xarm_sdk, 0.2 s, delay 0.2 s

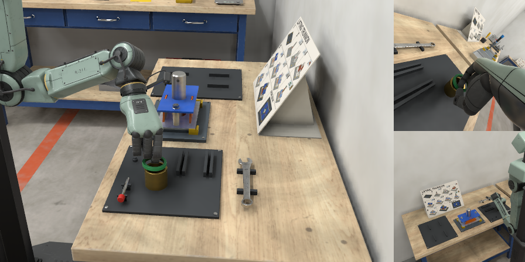R 445 -141 916, 3 -6 -100, 41 -91 7, 0, tips 22 45 128, 25 66 130, 8 54 76, -13 51 67. Base. Camera 643 -1076 1512, -8 88 -47, 100 10 1
arm.set_servo_cartesian([445.2, -140.8, 915.8, 176.1, 0.0, 24.1])
arm.set_gripper_position(0)
arm.move_thumb(21.9, 44.9, 127.7)
arm.move_index(24.8, 65.5, 130.3)
arm.move_middle(8.0, 53.9, 75.7)
arm.move_ring(-13.4, 50.8, 67.4)
base.move(0.0, 0.0, 0.0)

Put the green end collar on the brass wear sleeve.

arm.set_servo_cartesian([448.8, -137.7, 908.2, 174.1, -3.6, 24.1])
arm.move_thumb(24.3, 58.2, 120.8)
arm.move_index(28.0, 51.6, 121.6)
arm.move_middle(8.0, 53.9, 75.6)
arm.move_ring(-13.4, 50.9, 67.4)
